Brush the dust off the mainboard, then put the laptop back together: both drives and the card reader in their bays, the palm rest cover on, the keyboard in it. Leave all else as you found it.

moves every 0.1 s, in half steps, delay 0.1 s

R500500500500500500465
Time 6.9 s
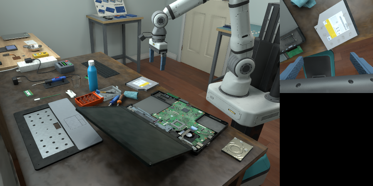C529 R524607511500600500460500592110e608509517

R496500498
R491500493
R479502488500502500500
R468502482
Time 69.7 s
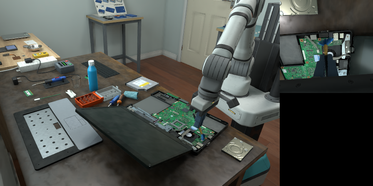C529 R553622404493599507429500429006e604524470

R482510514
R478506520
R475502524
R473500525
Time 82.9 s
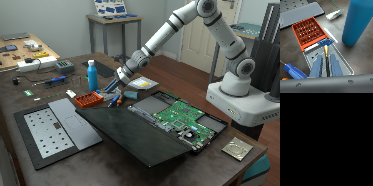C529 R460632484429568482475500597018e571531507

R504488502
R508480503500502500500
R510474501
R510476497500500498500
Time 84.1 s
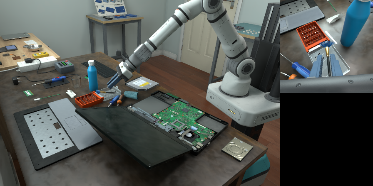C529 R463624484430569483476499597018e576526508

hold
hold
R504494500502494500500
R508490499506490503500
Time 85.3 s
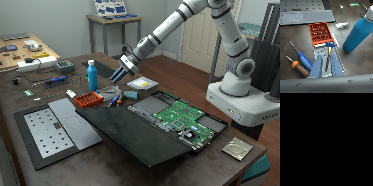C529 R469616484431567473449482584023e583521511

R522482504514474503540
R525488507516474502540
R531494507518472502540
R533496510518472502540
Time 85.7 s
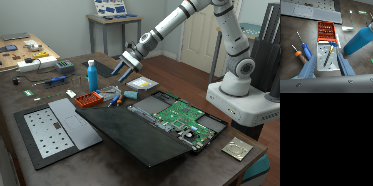C529 R475613486436569468434471569059e588518513

R535500512518472500540
R537502512518470498540
R539500512518470498533
R539500512518470498500
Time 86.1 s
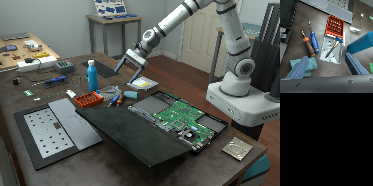C529 R483613488444574464421463549095e592516515

R539500514518470498500
R537500516520468498500
R537500514520468498500
R537500514520468498500
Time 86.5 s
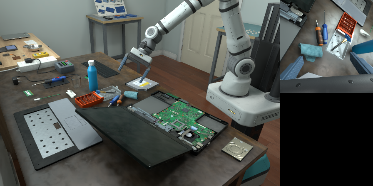C529 R491613491453580463412459523110e596514517

R538502516521468496500
R538502516521468496500
R537500514521470496500
R537500514521470496500
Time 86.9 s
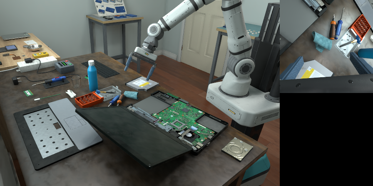C529 R499613495463587466409459495110e599513517

R533510514521470492500
R531518515521470490500
R529520515521470490500
R528518517521472492500
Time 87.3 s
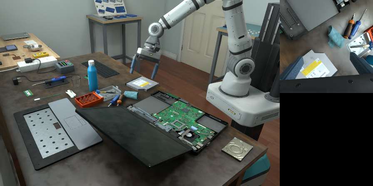C529 R506617498476593474411468468110e599513517

R526518517519474490500
R525518515519474490500
R525516515517474490500
R525514513517476490500
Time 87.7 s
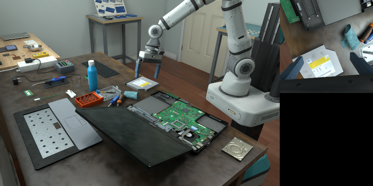C529 R512620501487598483418480447110e598513516

R523514513517478490500
R521512512515478492500
R519512512513480491500
R517510510513484491500
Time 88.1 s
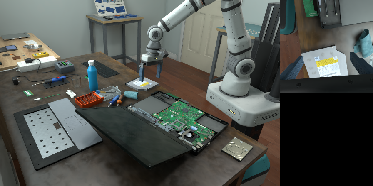C529 R516623504495600493427492432110e596514515

R515508510511486493500
R513508509509486495500
R510516505506492497500
R504526500
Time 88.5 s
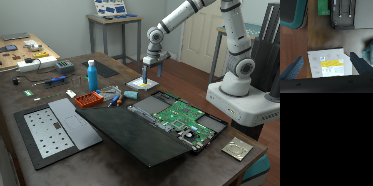C529 R519626506500600500433500426110e595514514

R500528500
R498522502
R500516500
R500512500
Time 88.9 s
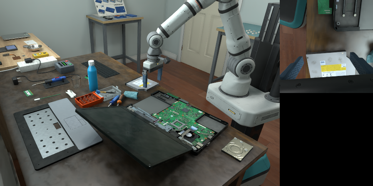C529 R519631506500600500433500426110e592516514

hold
hold
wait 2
R502502498
R502504498
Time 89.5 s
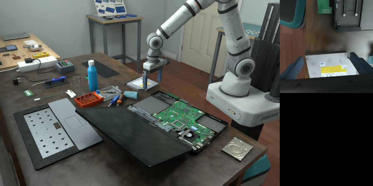C529 R519632506500600500433500426110e592516514

R500504500
R500506500
R502508500
R502510498
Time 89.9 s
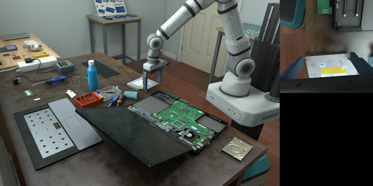C529 R519633506500600500433500426110e591516514

R500510498
R500510500
R500508500
R500506500
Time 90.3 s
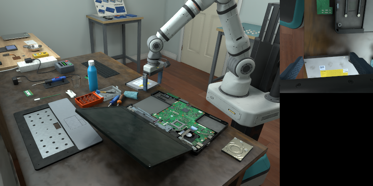C529 R519635505500600500433500426110e590517514

R500504500
hold
hold
R502502500500500500460
R502502500500500500460
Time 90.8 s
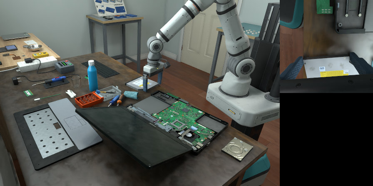C529 R519636505500600500433500426110e590517514

R502500500500500498460
R500500500500500498460
R500502500500500498490
R500502500500500500490
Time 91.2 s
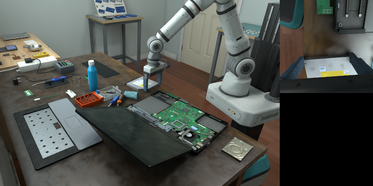C529 R519636505500600500433500426105e590517514

R500502500500500500490
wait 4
R500500500
R500498500
R500494500
R500490500
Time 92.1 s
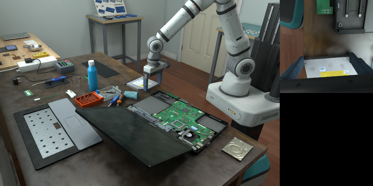C529 R519635505500600500433500426105e590517514

R500486500
R500482502
R500478502
R500474502502500500500
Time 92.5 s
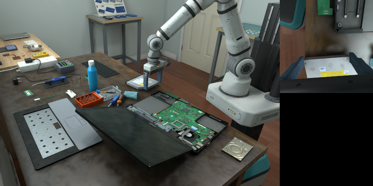C529 R519632506500600500433500426105e592516514

R500474502
R500476500
R500478500
R500480500
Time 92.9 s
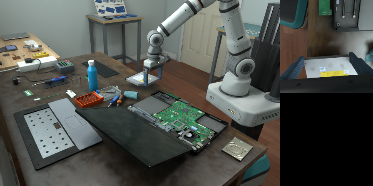C529 R519627506500600500433500426105e595515514

R500484500
R500490500
R500494500
hold
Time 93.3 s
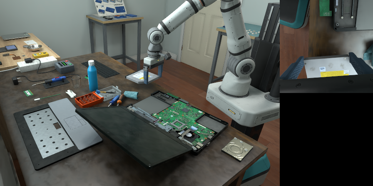C529 R519625506500600500433500426105e596514514

hold
hold
R500500496
R501498488
R503498476
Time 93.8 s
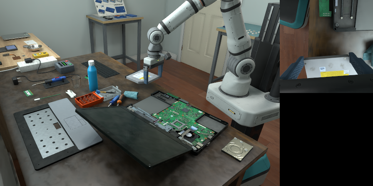C529 R519625505500600500433500426105e596514514

R504498464
R505498456500502502500
R503498452
R503498450500502500500
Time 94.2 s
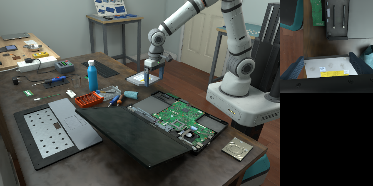C529 R520625496500600500432500426105e596514511

R504498448
R506498446
R506498446500502502500
R504498446
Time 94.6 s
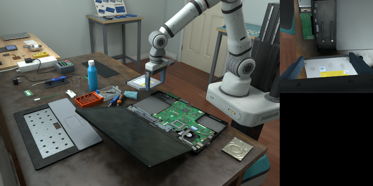C529 R521625484500600501431500427105e596515506

R504498446500502500500
R504498448
R504498448500502500500
R504496448
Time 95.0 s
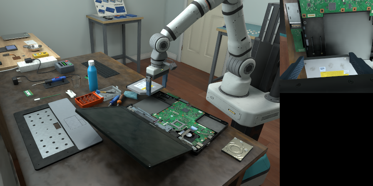C529 R522624472500600501430501428105e595516502

R506498448
R505498450500502502500
R507498452
R507500456
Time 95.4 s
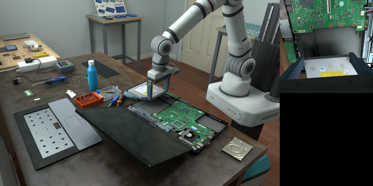C529 R523624461500600501430500429105e594517497

R506502460
R507506469498502500500
R509508477
R508512485
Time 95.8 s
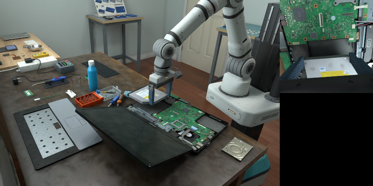C529 R525626454500600500429500430105e594519494

R505514488
R503514494
R502512498
R502510500
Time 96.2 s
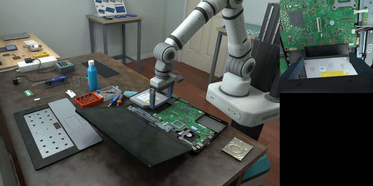C529 R526629453500600500429500430105e593519493

R502506500
hold
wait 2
R500500500
R500504500
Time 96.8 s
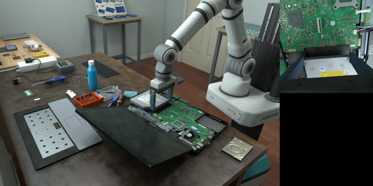C529 R526630453500600500429500430105e592520492

R500506500
R500508500
R500508500
R500508500
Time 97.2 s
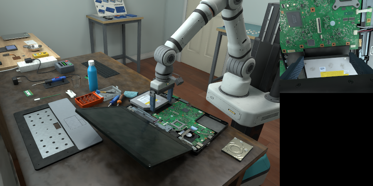C529 R526632453500600500429500430105e592520492

R500506500
R500506502502500502500
R500508502
R500510500
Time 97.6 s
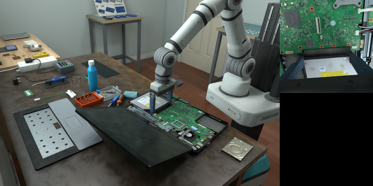C529 R526633453500600500429500430105e591521491

R500498500
hold
hold
hold
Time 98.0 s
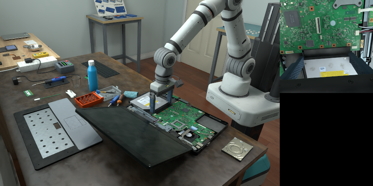C529 R526633453500600500429500430105e591521492

hold
hold
R500500500
hold
R500502500
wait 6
R500500500
R502500500498500500514
hold
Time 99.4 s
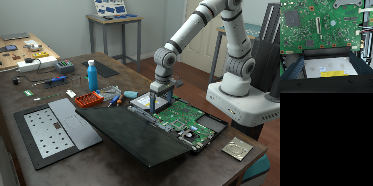C529 R526633453500600500429500429105e591521491

R500500500
hold
hold
hold
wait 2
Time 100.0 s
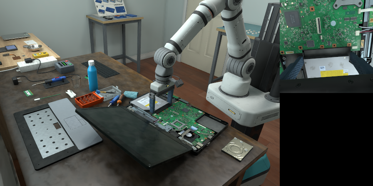C529 R526633453500600500429500430110e591521492

R500496500500500500480
R500492500
R498488502
R494484503
R487482509
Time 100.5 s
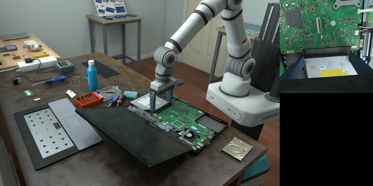C529 R526631453500600500429500430105e592520492

R480482516
R469486525
R460490532
R454492533
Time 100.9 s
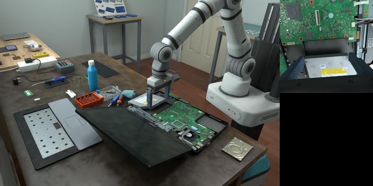C529 R521628457501600500429501430105e589521494

R448494533
R446494532500498504500
R446496532
R454496533
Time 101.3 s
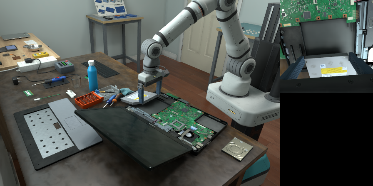C529 R511627465501600500429501429105e584523497

R460500534
R466502533
R471504529
R477504524
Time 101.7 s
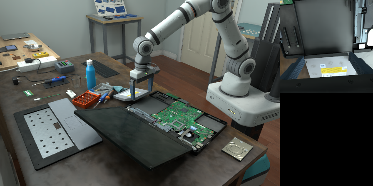C529 R502627471500600500429500429105e580526499

R482504520
R486502515
R493502509
R498502504
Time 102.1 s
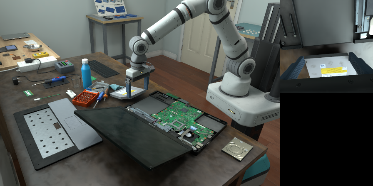C529 R499628475500600500429500429105e578527500

hold
hold
hold
hold
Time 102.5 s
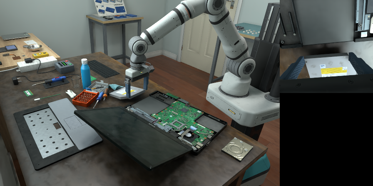C529 R499628475500600500429500429105e578527500

hold
hold
hold
hold
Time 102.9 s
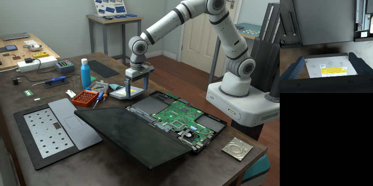C529 R499628475500600500429500429105e578527500

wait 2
R500502500
R500506500
R500508500
R500510500
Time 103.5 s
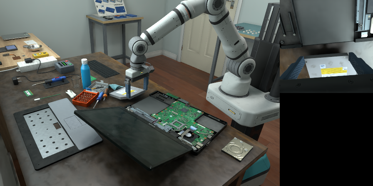C529 R499629475500600500429500429105e577527500

R500510500
R498510500
R500510500
R500510500
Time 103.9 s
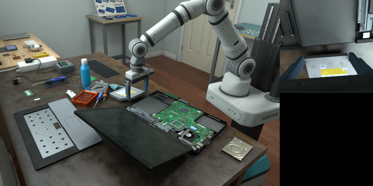C529 R498631475500600500429500429105e576528500

R502510498
R500508498
R500506500
R500504500
